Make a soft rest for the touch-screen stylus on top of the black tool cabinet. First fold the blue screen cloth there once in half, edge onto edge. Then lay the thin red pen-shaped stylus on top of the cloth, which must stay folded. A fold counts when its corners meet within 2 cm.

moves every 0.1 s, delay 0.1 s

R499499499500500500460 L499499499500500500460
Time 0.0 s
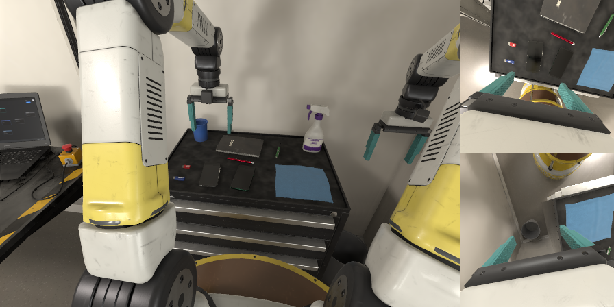C533 R623606395500600500401500515110e585508321 L483592420500600500599500485110e465501336

R496501499500495500460 L505502497500505500460
R490504499500487500460 L513507494500513500460
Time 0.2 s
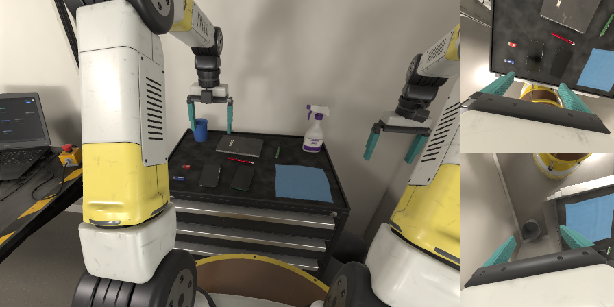C533 R622606395500600500401500511110e585508321 L484593419500600500598500483110e465501336

R486505499500483500500 L520510493500517500500
R485506499500482500500 L522511493500518500500
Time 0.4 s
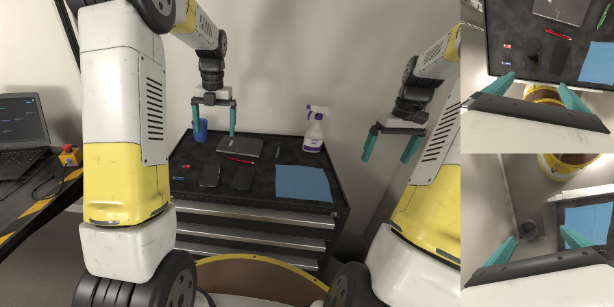C533 R619608395500600500400500498090e584507321 L489595418500600500595500470087e466501336

R484507498500481500460 L524512491500519500460
R481508498501481500460 L527513490500519500460
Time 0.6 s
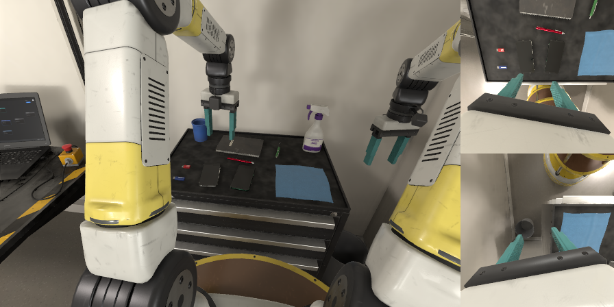C533 R616609395500600500401500484050e584507320 L494598416500600500590500456049e467501337

R480508499501482500478 L529514490500519499479
R479509499500482500500 L528514490500518499500
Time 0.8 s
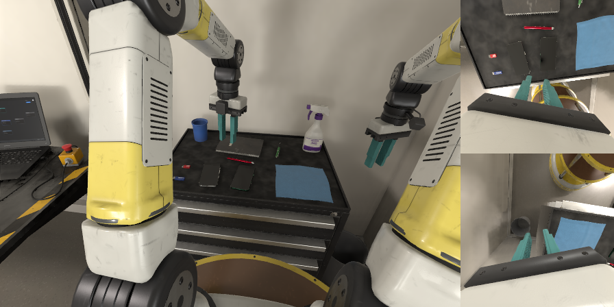C533 R612611395500600500404500470028e583506319 L501601414500600499583500444028e469502338

R478509499500481500500 L528514490501518500500
R478510499500481500500 L529514490501519500500
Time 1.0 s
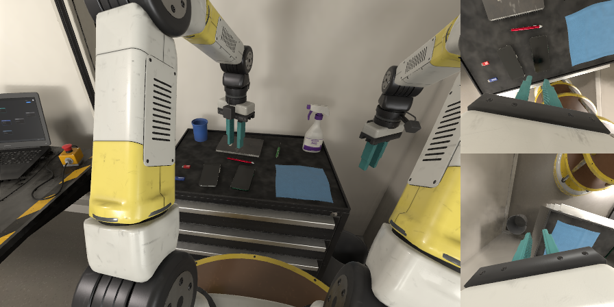C533 R607614395500600500410500457028e583506319 L507604412500600500574500433028e471502339

R479510498500482500500 L529514490500519500500
R479510499500482500500 L528515490500518500500
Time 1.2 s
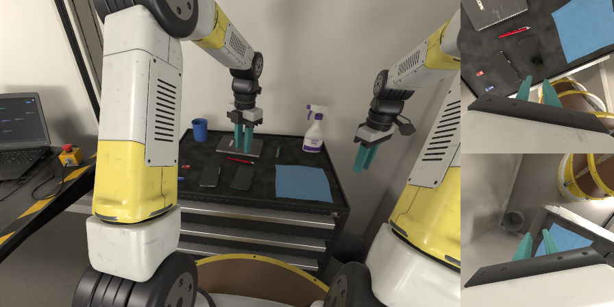C533 R602616395500600500417500445028e582506320 L513608410500600500563500423028e473503340

R480511499500482500500 L528514490500518499500
R481511499500482500500 L528514490500519499500
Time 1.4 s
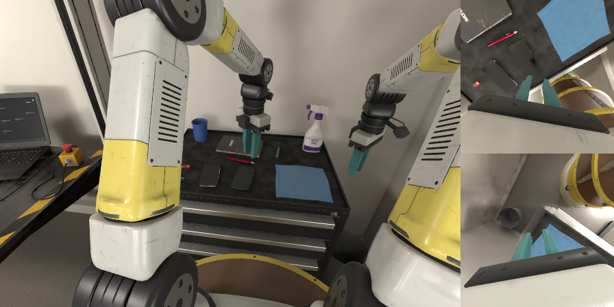C533 R598619395500600500425500433028e582506320 L520611408500600500552500415028e475504342

R483512498500481500500 L528514491500519500500
R484512499500481500500 L528515490500518500500
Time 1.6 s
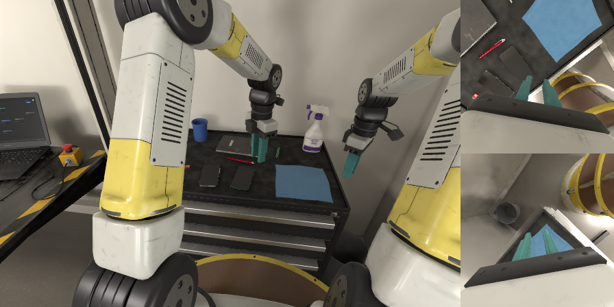C533 R595621395500600500436500423028e582506321 L526614407500600500539500408028e478506344

R486513499500482500500 L527516491500518500500
R487512499500482500500 L525517491500519499500
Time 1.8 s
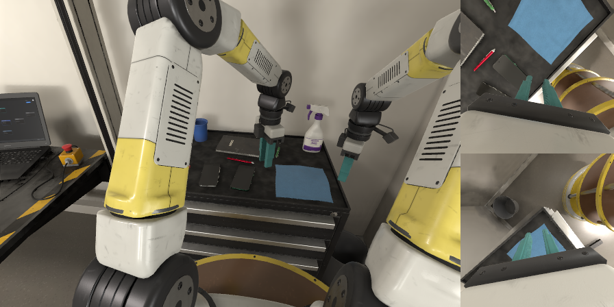C533 R591624395500600500447500415028e582507322 L532618405499600499526500403028e481508346

R489512499500482500500 L522518492501519499500
R492512499501481500500 L519518492501518500500
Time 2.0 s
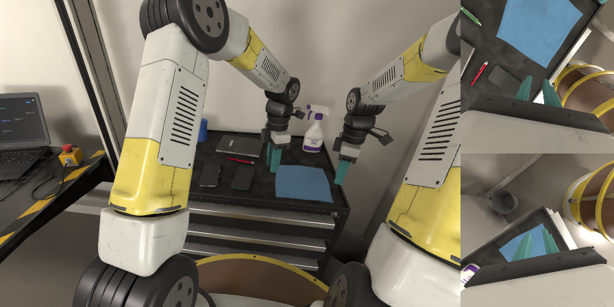C533 R589627395500600500460500409028e583508323 L537622403500600500512500401028e483510348

R494512498501481500500 L516519494500518500500
R495511499500482500500 L512518496500518500500
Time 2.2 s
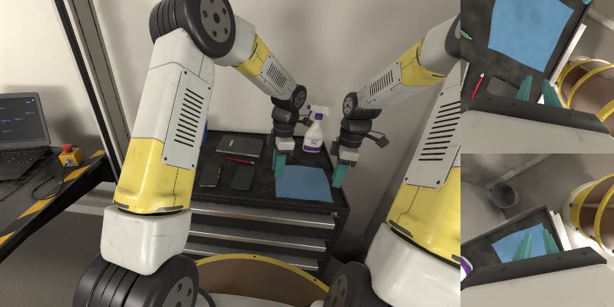C533 R588630395500600500474500404028e584509324 L541626402500600500497500400028e486512351

R496509500500487500500 L507517497500513499500
R498508499500494500500 L504515497500506499500
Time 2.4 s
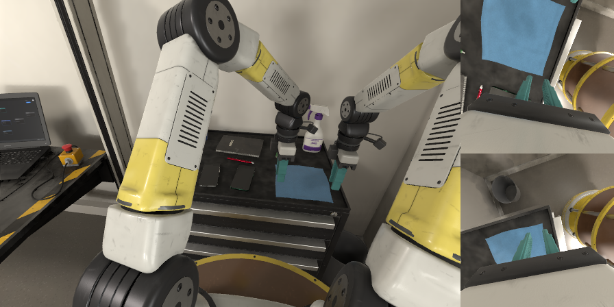C533 R587632395500600500484500401028e585510325 L543630401500600500487500401028e487515353

R498507498 L501513498
R499507499 L501512499
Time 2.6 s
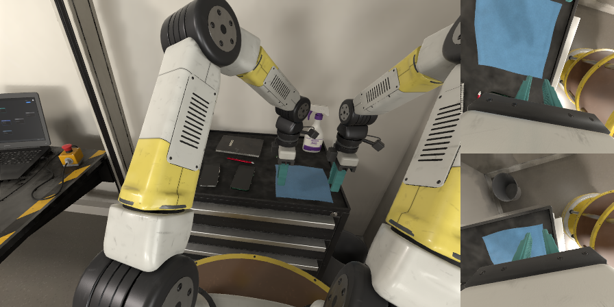C533 R587634395500600500486500401028e585511326 L544634401500600500485500401028e487516354

R499505499 L500508499
L499503499
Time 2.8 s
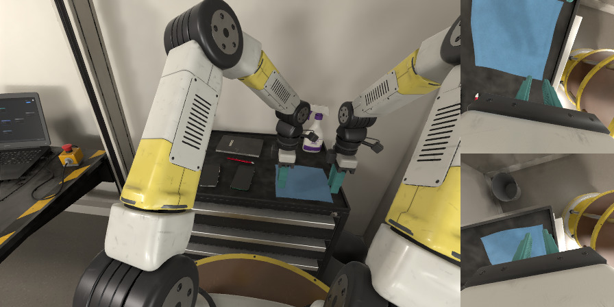C533 R587636395500600500485500401028e585511326 L544636401500600500486500401028e488517355

hold
hold
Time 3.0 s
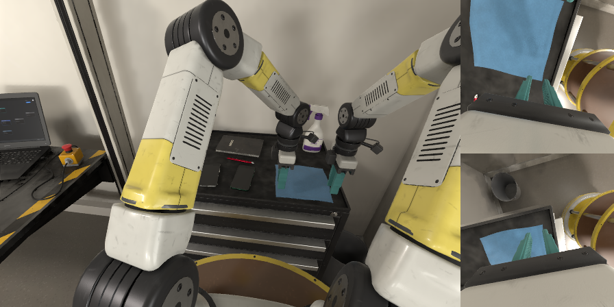C533 R587636395500600500485500401028e585511326 L544636401500600500486500401028e488517355

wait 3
R499498499 L498498498
hold
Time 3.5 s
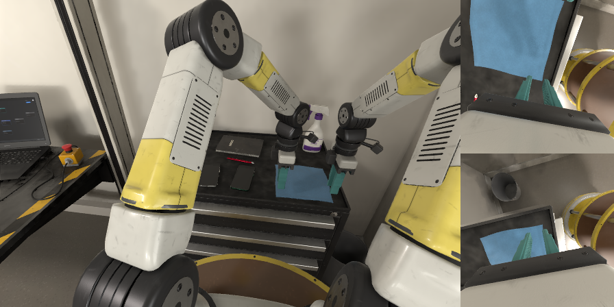C533 R587636395500600500485500401028e585511326 L544636401500600500486500401028e488517354

hold
hold
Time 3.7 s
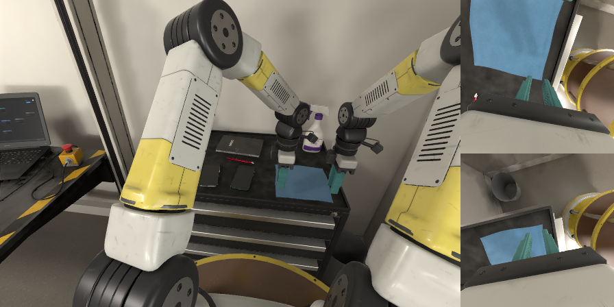C533 R587635395500600500485500401028e585511326 L544636401500600500486500401028e488516354

R499510499 L499510499
R498520498 L499520499
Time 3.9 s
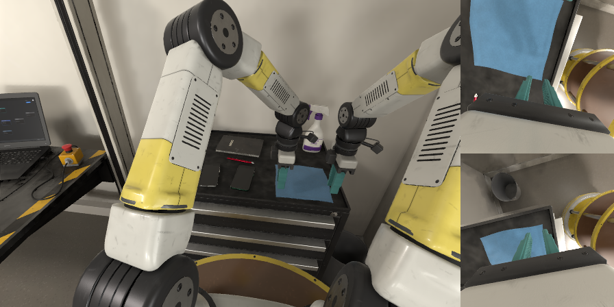C533 R587637395500600500485500401028e586512327 L544637401500600500486500401028e488517355

R498522499 L499522499
R499518499 L499518499
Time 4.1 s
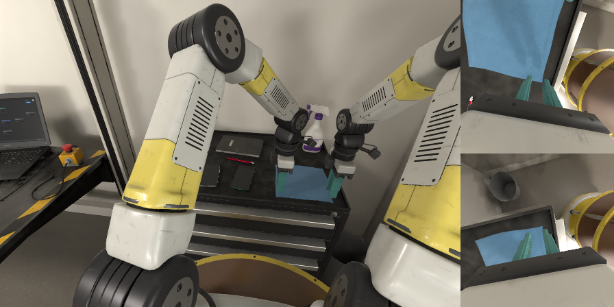C533 R587642394500600500485500401028e586514329 L544642401500600500485500401028e490520357

R499514499 L499514499
R499510499 L499510499
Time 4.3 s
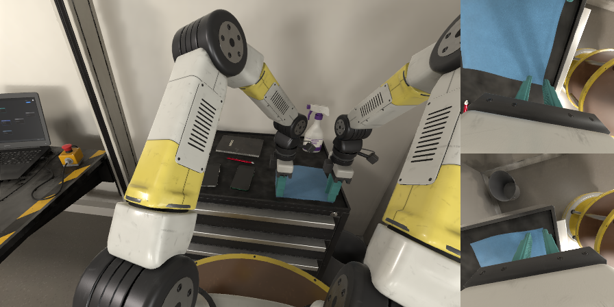C533 R587646394500600500485500401028e587516331 L544646401500600500486500401028e491521358

R499505499 L499505499
hold
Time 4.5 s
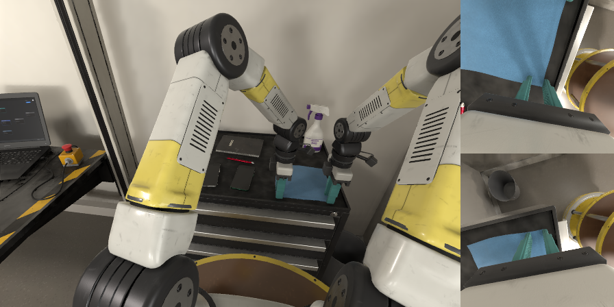C533 R587647394500600500485500401028e587516332 L544647401500600500486500401028e491522358

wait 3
R499502499 L499502499
R499503499 L499503499
hold
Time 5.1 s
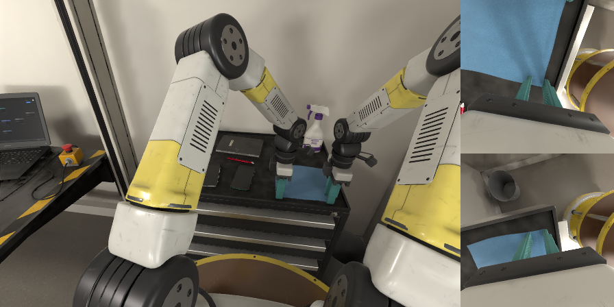C533 R587647395500600500485500401028e587516332 L544647401500600500486500401028e491522359

hold
R499502499500500500493 L499502499500500500493
hold
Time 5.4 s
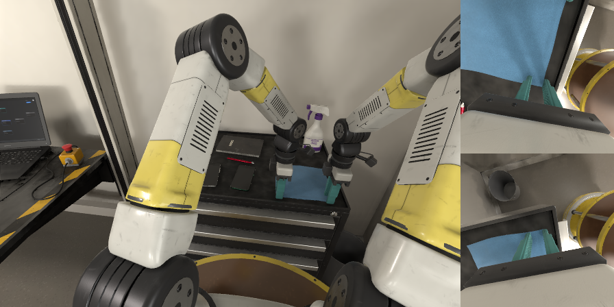C533 R587647395500600500485500401028e587516332 L544647401500600500486500401028e491522359

hold
R499502499500500500493 L499502499500500500504
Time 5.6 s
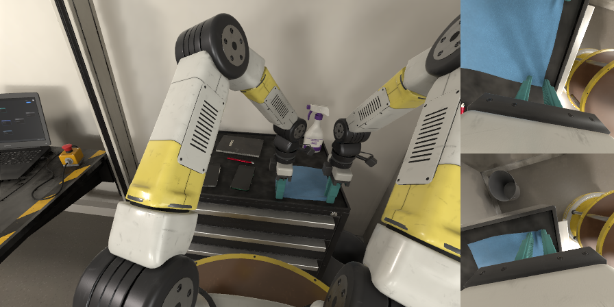C533 R587647395500600500485500401021e587516332 L544647401500600500486500401021e491522359

L499502499500500500493
R499502498500500500494
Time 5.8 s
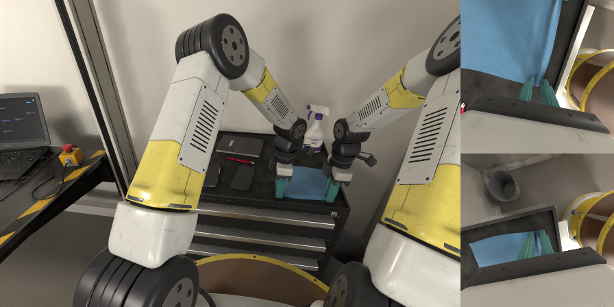C533 R587647395500600500485500401015e587516332 L544647401500600500486500401021e491522359

hold
R499502499500500500497 L499502499500500500504
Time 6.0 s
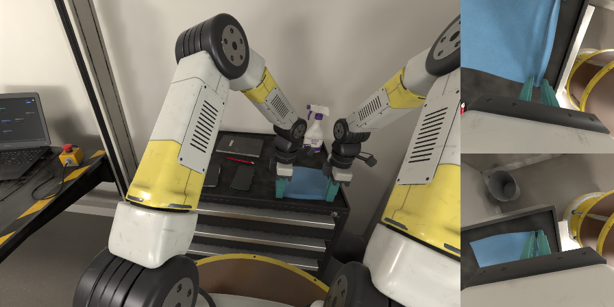C533 R587647395500600500485500401008e587516332 L544647401500600500486500401021e491522359

hold
R499502499500500500497 L499502499500500500494
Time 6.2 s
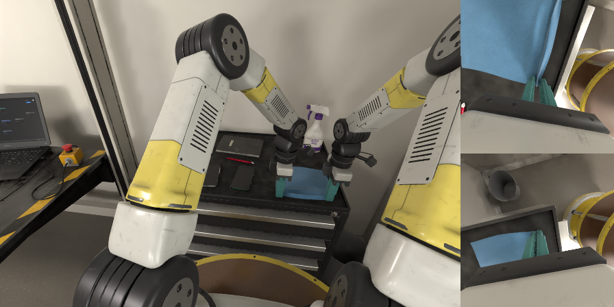C533 R587647395500600500485500401003e587516332 L544647401500600500486500401015e491522359

hold
hold
